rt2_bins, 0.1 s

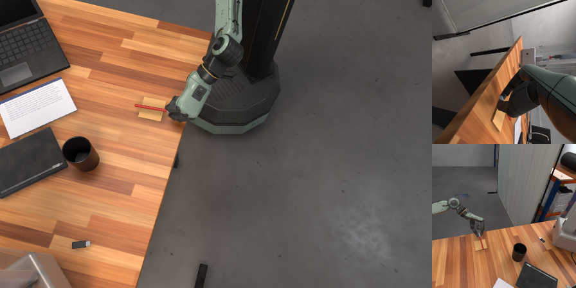R 479 318 33, 49 -44 -75, 67 74 1, 0, tips 20 43 148, 22 67 150, 8 54 76, -14 52 67. Camera 664 761 959, -25 -28 -93, -85 52 7

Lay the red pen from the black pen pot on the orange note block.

0 129 127 126 126 128 128 255 128 128 128 128 128 128 128 128 128 128 128 128
